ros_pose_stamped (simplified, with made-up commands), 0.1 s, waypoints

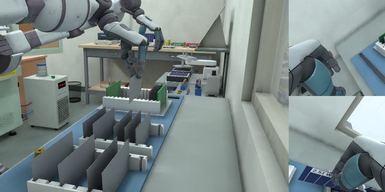R 789 -122 192, 9 -4 -99, 92 -38 10, 0, tips 22 49 153, 26 65 155, 8 55 79. L 799 390 225, -1 0 -100, -97 26 1, 41, tips 22 -27 153, 30 -89 155, 6 -88 155. Base. Camera 885 -949 351, -8 96 -27, 100 9 2
right_pose: {position: {x: 0.7886, y: -0.1224, z: 0.1923}, orientation: {x: 0.831, y: 0.555, z: 0.029, w: 0.041}}
right_gripper: {position: 0.0000}
right_thumb: {thumb_x: 0.0215, thumb_y: 0.0494, thumb_z: 0.1526}
right_index: {index_x: 0.0257, index_y: 0.0650, index_z: 0.1551}
right_middle: {middle_x: 0.0085, middle_y: 0.0553, middle_z: 0.0789}
left_pose: {position: {x: 0.7985, y: 0.3902, z: 0.2252}, orientation: {x: 0.608, y: -0.794, z: -0.003, w: 0.001}}
left_gripper: {position: 0.0407}
left_thumb: {thumb_x: 0.0217, thumb_y: -0.0274, thumb_z: 0.1532}
left_index: {index_x: 0.0298, index_y: -0.0886, index_z: 0.1548}
left_middle: {middle_x: 0.0058, middle_y: -0.0885, middle_z: 0.1546}
base: {forward: 0.0000, left: 0.0000, turn_left: 0.000}

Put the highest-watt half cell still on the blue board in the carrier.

right_pose: {position: {x: 0.8164, y: 0.0205, z: 0.1823}, orientation: {x: 0.830, y: 0.555, z: 0.033, w: 0.039}}
right_gripper: {position: 0.0007}
right_thumb: {thumb_x: 0.0235, thumb_y: 0.0575, thumb_z: 0.1505}
right_index: {index_x: 0.0267, index_y: 0.0557, index_z: 0.1516}
right_middle: {middle_x: 0.0085, middle_y: 0.0563, middle_z: 0.0789}
left_pose: {position: {x: 0.7987, y: 0.3901, z: 0.2254}, orientation: {x: 0.608, y: -0.794, z: -0.002, w: 0.002}}
left_gripper: {position: 0.0411}
left_thumb: {thumb_x: 0.0215, thumb_y: -0.0267, thumb_z: 0.1532}
left_index: {index_x: 0.0298, index_y: -0.0895, index_z: 0.1549}
left_middle: {middle_x: 0.0058, middle_y: -0.0893, middle_z: 0.1546}
base: {forward: 0.0005, left: 0.0000, turn_left: 0.000}
